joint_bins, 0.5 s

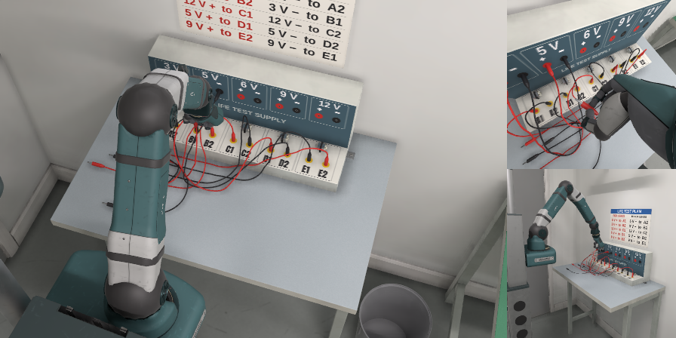R joints -10 30 110 23 75, 583 128 195, -1 59 -81, 50 -70 -51, 0, tips 18 36 106, 19 56 108, 7 45 62. Torso joints 706. Base. Camera -316 -374 1517, 52 20 -83, 36 -93 0

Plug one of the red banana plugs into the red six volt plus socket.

146 153 78 178 176 0 129 134 124 129 123 125 128 128 128 128 128 128 128
